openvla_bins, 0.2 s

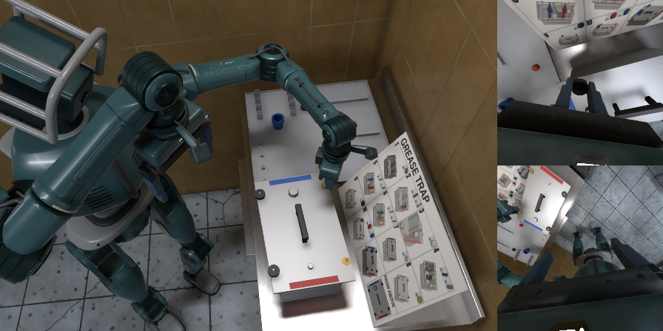R -109 7 709, 7 56 83, -59 69 -41, 110. L 221 39 1114, 7 56 82, -37 78 -50, 27. Base. Camera 1144, -7 -56 -83

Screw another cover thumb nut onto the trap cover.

128 128 128 128 128 128 255 125 127 130 129 127 129 0 128 128 128
